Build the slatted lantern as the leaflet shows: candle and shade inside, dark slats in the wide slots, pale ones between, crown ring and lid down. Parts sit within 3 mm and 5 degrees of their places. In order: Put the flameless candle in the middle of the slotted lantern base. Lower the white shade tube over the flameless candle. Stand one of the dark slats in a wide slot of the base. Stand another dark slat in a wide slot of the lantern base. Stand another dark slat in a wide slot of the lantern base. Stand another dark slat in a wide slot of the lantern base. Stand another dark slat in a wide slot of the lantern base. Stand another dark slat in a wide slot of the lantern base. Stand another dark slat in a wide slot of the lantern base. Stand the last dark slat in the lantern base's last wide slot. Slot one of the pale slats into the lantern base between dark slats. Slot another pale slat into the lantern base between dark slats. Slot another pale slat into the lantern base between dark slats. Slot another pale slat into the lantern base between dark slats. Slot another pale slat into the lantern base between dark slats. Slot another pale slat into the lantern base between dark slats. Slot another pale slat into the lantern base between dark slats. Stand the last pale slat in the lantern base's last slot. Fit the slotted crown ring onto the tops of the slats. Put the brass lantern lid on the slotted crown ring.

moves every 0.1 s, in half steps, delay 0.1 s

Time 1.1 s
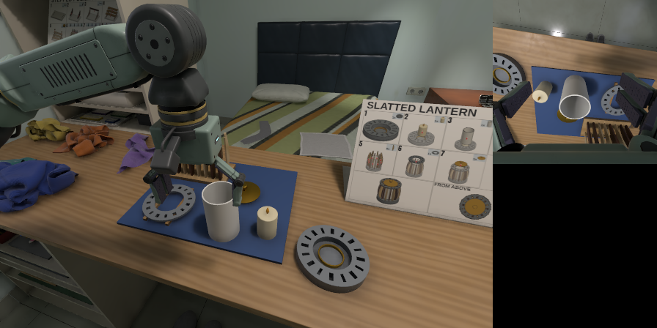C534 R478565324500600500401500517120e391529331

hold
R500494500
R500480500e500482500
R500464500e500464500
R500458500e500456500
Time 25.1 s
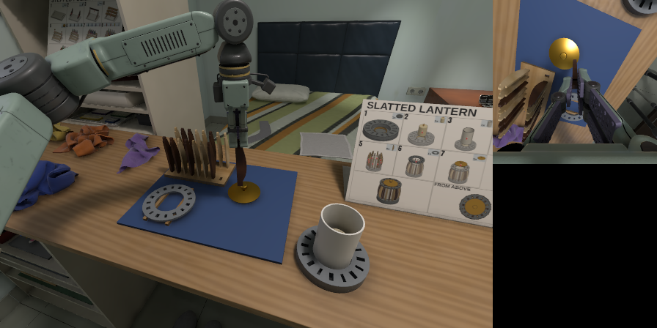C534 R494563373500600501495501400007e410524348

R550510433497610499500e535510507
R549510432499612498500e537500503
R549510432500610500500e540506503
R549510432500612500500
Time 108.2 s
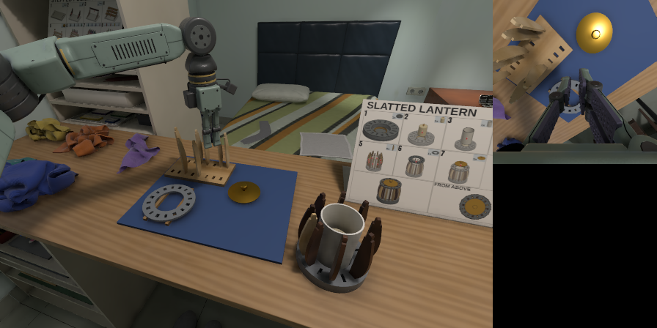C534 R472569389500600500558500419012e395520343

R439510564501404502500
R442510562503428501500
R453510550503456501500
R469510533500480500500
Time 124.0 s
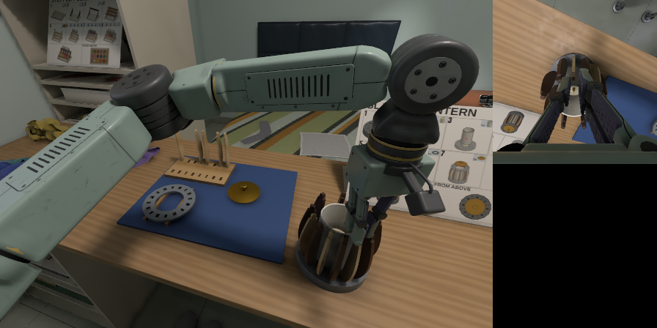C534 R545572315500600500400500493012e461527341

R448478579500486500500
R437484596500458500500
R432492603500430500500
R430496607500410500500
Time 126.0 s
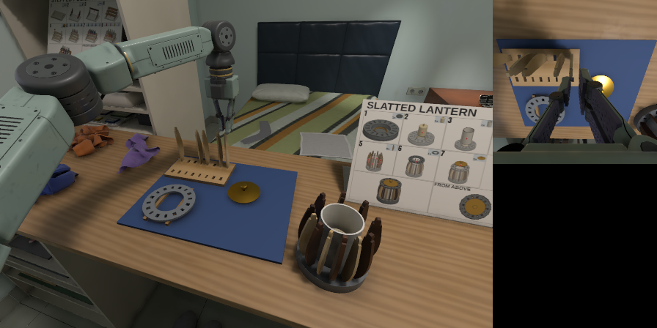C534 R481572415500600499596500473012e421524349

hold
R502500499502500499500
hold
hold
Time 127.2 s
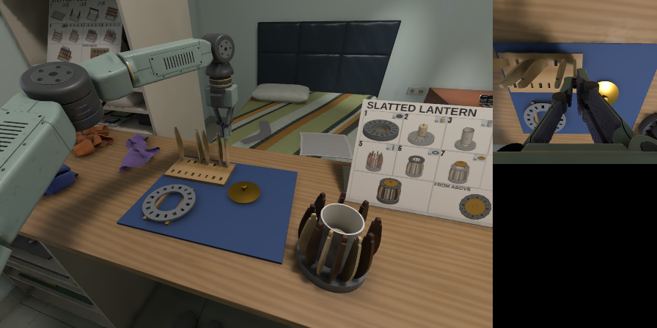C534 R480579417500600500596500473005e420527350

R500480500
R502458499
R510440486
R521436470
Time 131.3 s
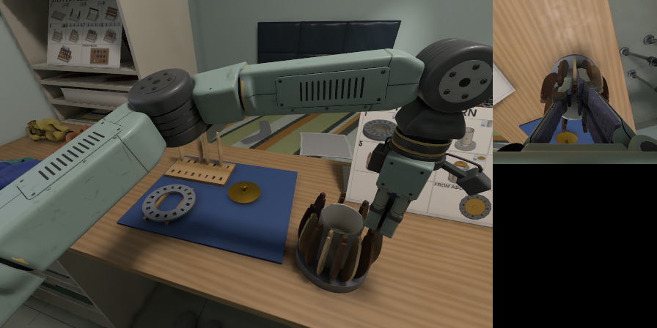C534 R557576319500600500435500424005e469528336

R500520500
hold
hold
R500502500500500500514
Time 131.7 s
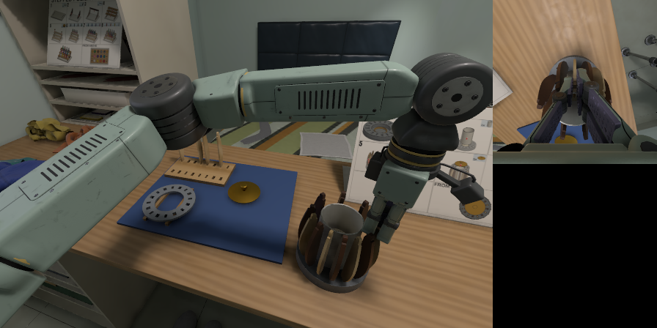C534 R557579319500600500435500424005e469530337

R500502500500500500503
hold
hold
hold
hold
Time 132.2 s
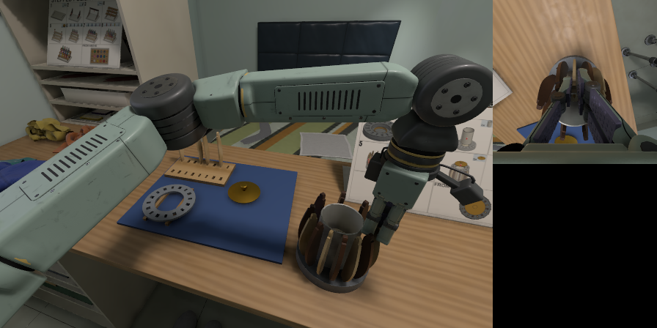C534 R557579319500600500435500424008e469530337

hold
R500480500
R499460503500500500504
R491454512
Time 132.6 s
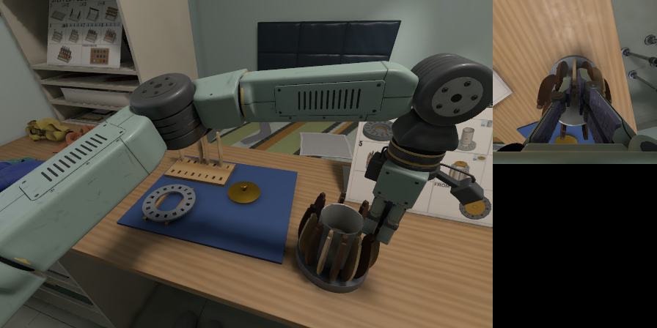C534 R557578319500600500435500424008e469529337

R476462529
R453470557
R434476579500498500500
R421486596500484500500
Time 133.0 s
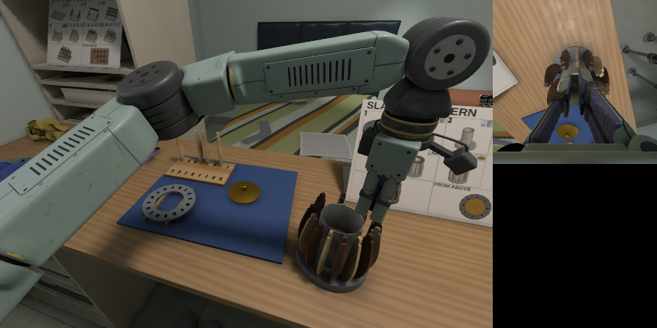C534 R552569325500600500435500424012e464525339

R415494602500468500500
R417498601498448501500
R414500603498430501500
R414502601501422502500
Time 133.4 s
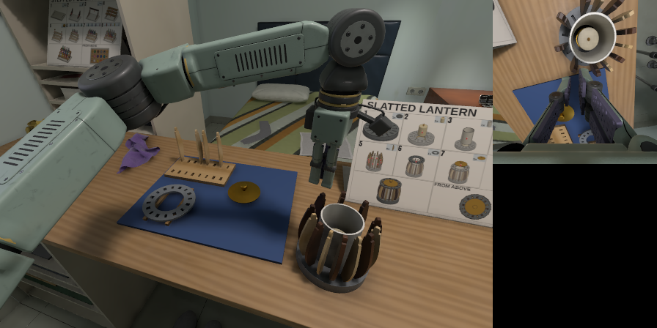C534 R535567346501600500454500411012e446524346

R414504603501420502500
R414502603500420500500
R412504602500420500500
R414506601501420502500
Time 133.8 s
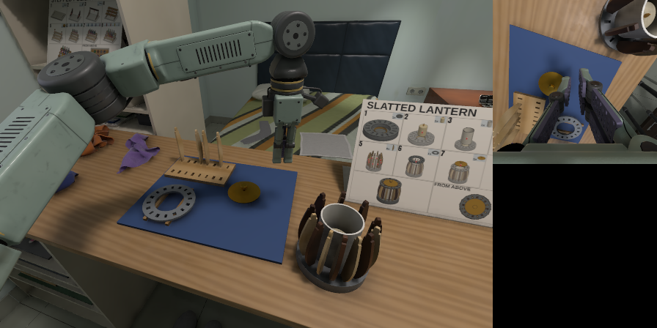C534 R516568368501600500509500400012e429523348

R414506601501420502500
R414506603500420500500
R414508603500422500500
R414510603500422500500
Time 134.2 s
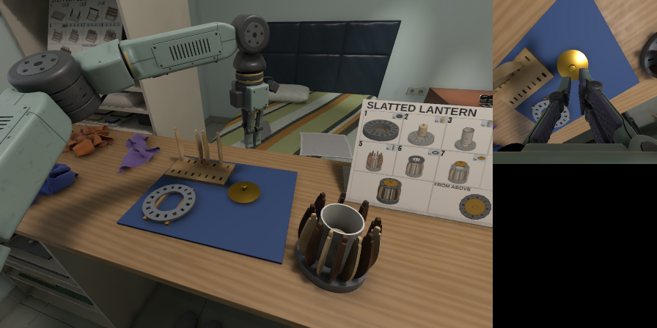C534 R498569389500600500563500422012e419523348

R419510600501426502500
R423510593501440502500
R437510577503462501500
R455510556503480501500
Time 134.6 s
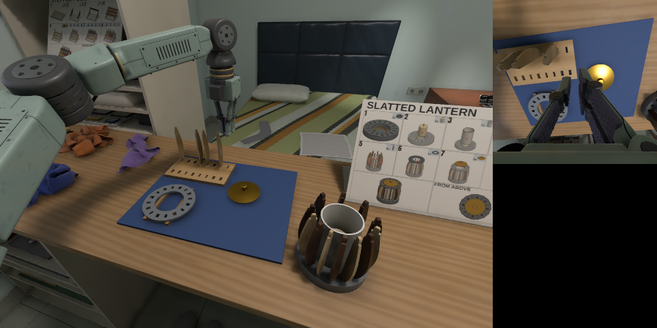C534 R481571410500600499593499464012e416524349

R473510536
R489506516
hold
hold
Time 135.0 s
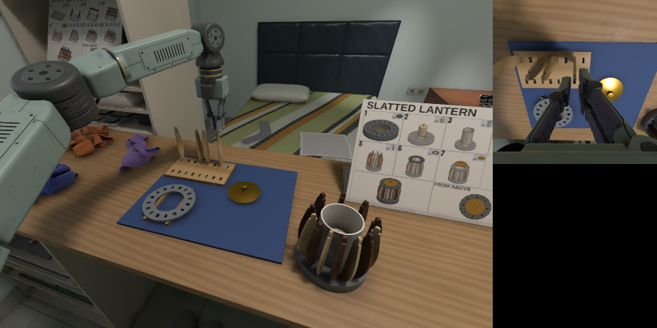C534 R474573418500600500596500473012e417526350

R500500500
R500502500
R500514500
R501528502
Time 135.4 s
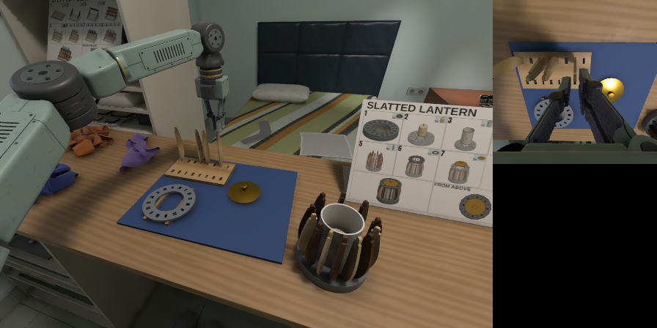C534 R474573418500600500596500472012e417526350

R501530502
R500524500500500500488
R499514498
R500506500
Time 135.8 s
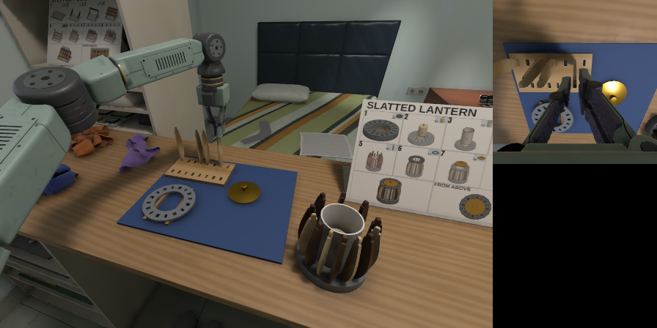C534 R474579418500600500596500472011e416529350

hold
hold
hold
hold
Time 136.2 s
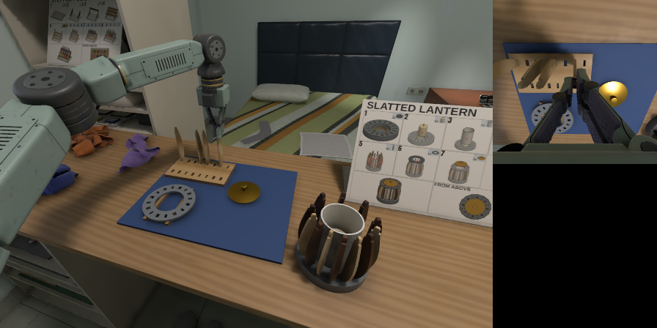C534 R474579418500600500596500472005e415529350

hold
R500480500
R502458499
R509450492
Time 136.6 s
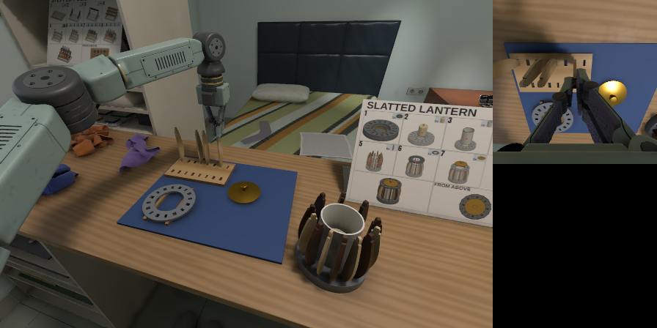C534 R474576419500600500596500472005e416529350

R522456482500502500500
R549466465500508500500
R575472446498516501500
R596482431498526501500
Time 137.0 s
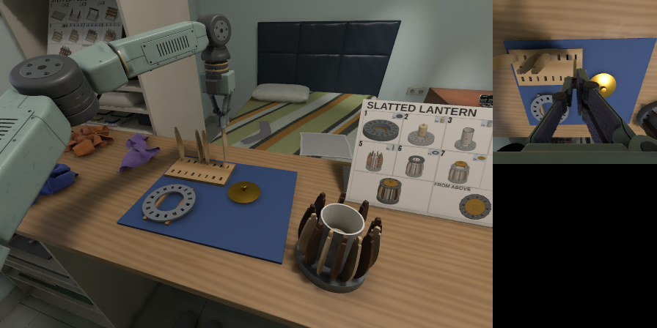C534 R481568413500600500595500469005e419524349

R603490427500536500500
R608494423500540500500
R606496424500540500500
R605498423499540498500
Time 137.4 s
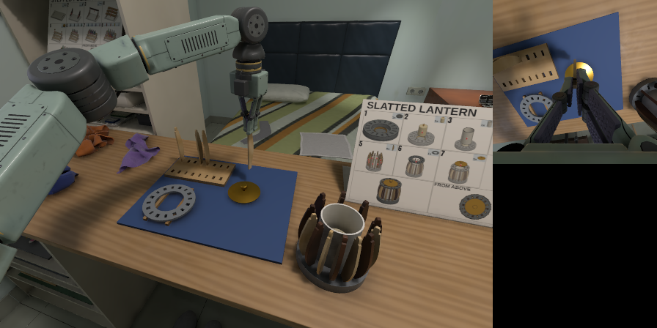C534 R503565398499600500584501446005e428522348

R607500422499540498500
R603502424500540500500
R607502419500542500500
R606504420500540500500
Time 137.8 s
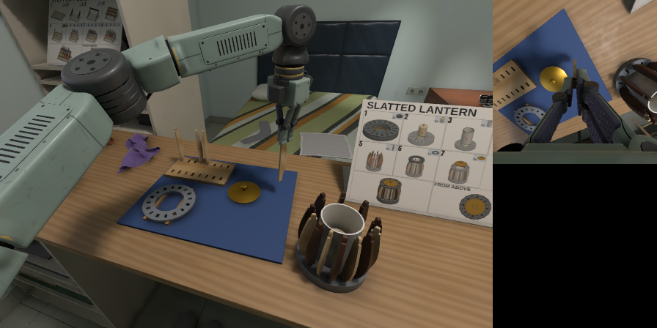C534 R525566381499600500564501423005e442522346

R603504419499540498500
R600504419499540498500
R603504415501540497500
R600506412502540499500
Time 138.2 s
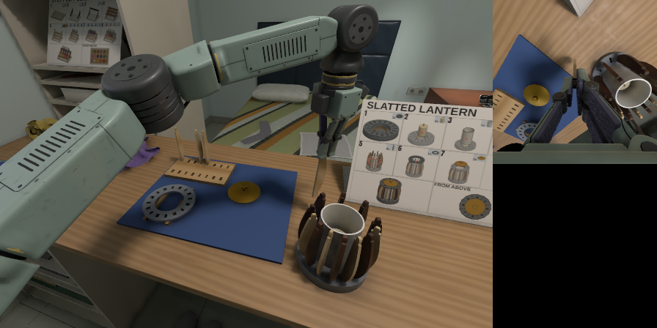C534 R547566364500600500539500408005e460524340

R594508413500538500500
R584508412500534500500
R571508413502528499500
R543508421501518497500
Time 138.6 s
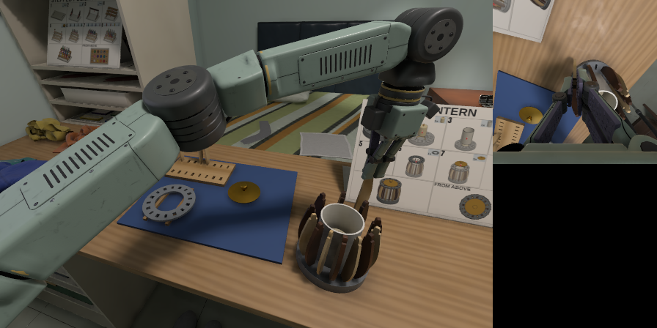C534 R566568345499600500513500401005e478526329

R513508438499508498500
R483510450
R461510461
R454510475
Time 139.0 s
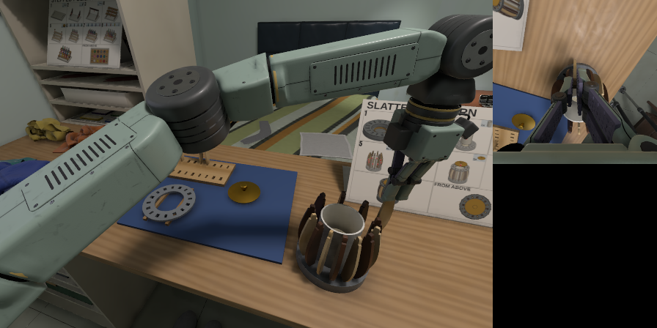C534 R567570332500600501507501400005e479526328

R461510487
R479506497
R493502500
hold
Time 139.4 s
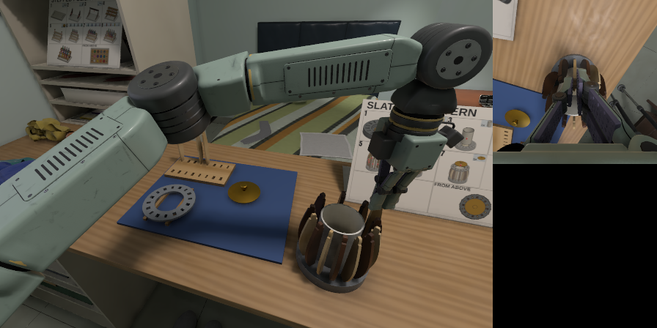C534 R561572330500600500508500400005e471525334

hold
R501506502
R501514502
R501520502
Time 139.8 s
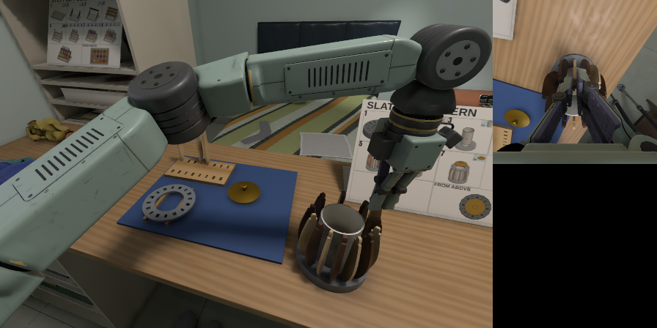C534 R561572330500600500508500400005e471525334

R501522502
R500526500
R500530500
R500520500
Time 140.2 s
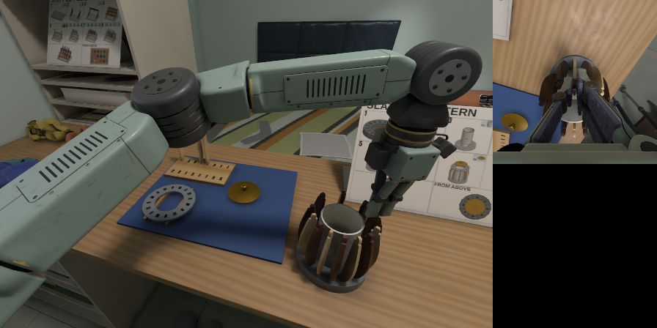C534 R561578330500600500508500400005e471527335

hold
hold
R500502500500500500514
R500502500500500500503
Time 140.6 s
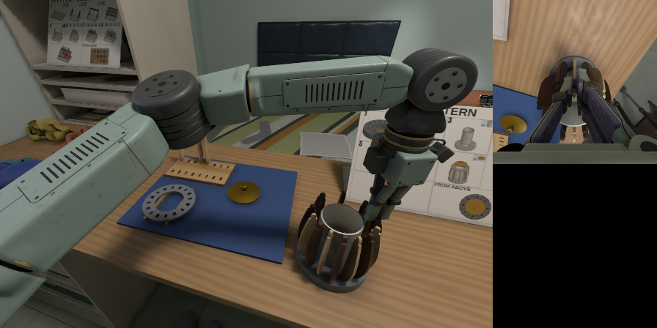C534 R561579330500600500508500400005e471528335

hold
hold
hold
hold
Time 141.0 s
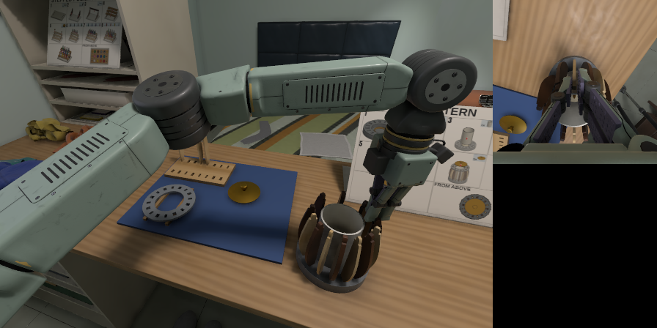C534 R561579330500600500508500400008e471529336

hold
R498496501
R498480501
R498462504500500500504
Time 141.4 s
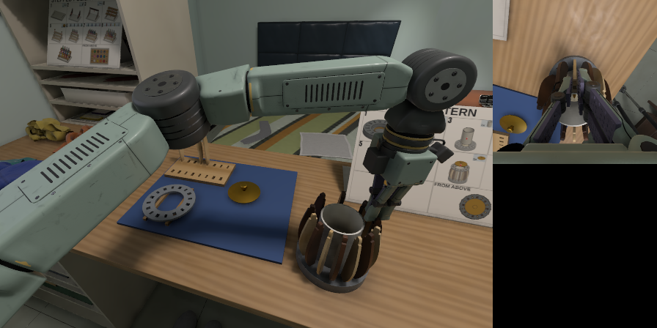C534 R561579330500600500508500400008e471528336

R487456513
R469462526
R441470553500494500500
R417476575500486500500
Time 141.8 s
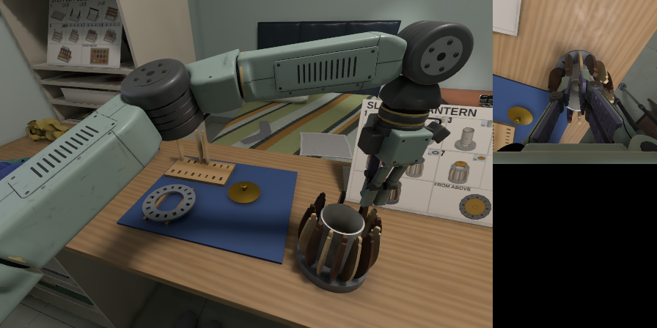C534 R556570334500600500508500400012e468525336

R402484589500474500500
R397492592500464500500
R397496592498458501500
R398498594498454501500
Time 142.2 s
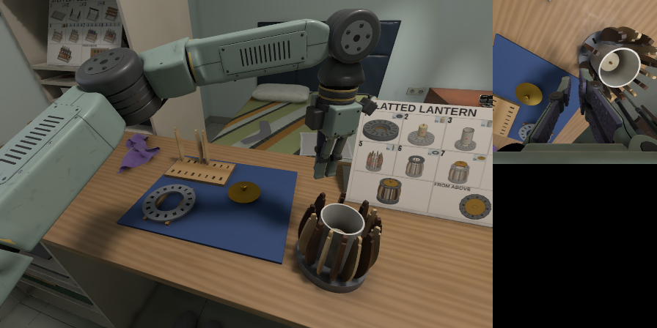C534 R536567353501600500529500404012e449522344

R400500593499454503500
R400502593501456502500
R398504594501456502500
R400506593500456500500
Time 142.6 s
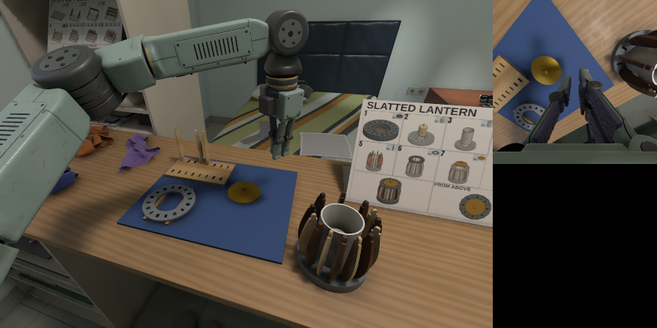C534 R514567372501600500558500419012e430521347

R398506594500456500500
R398506594500454500500
R397506595499454503500
R399508596499456503500
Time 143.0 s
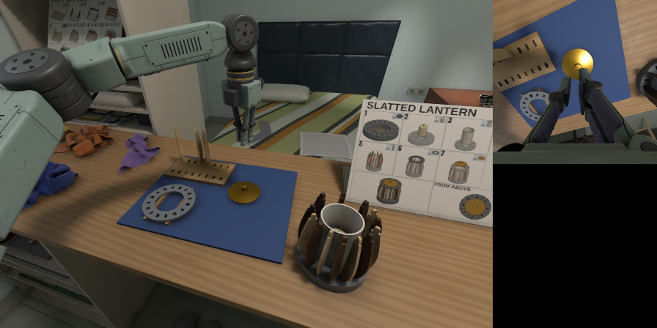C534 R493568392501600500581499442012e416522348

R399510596501458502500
R404510592503462501500
R409510585502472499500
R423512574500484500500
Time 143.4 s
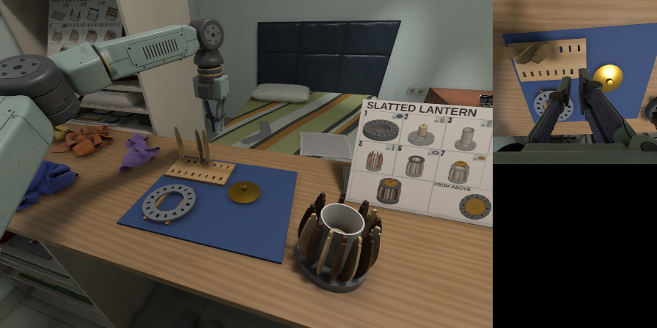C534 R472570412500600500595500468012e410524348

R447512552
R469508533
R486504516
R496502505
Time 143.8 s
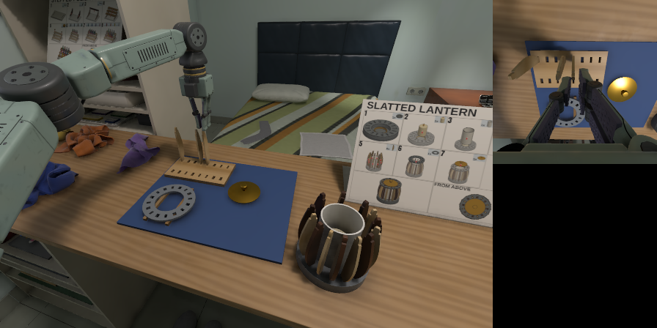C534 R461572422500600499596499473012e411527349

hold
hold
R500514500
R500528500
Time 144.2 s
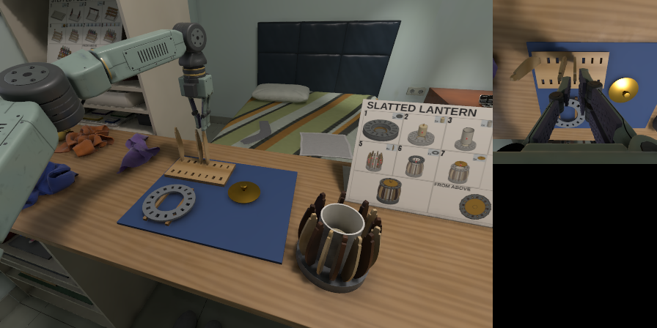C534 R461573422500600500596500472012e410527349

R500532500
R503524501500500500488
R500512500
R500506500
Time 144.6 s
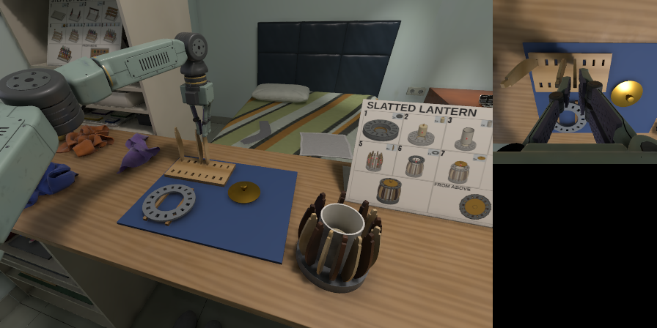C534 R461579422500600500596500472008e409529350

hold
hold
hold
hold
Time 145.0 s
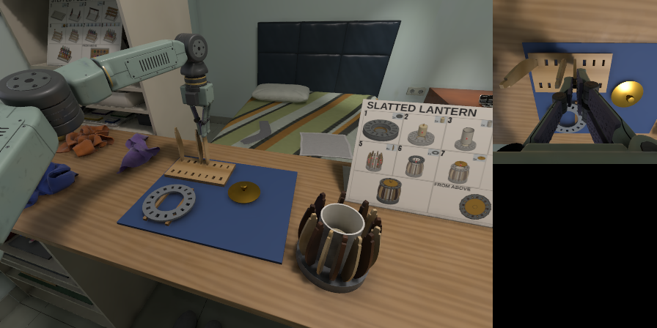C534 R461579422500600500596500472005e409529350

R500480500
R502460499
R510452494
R524458485
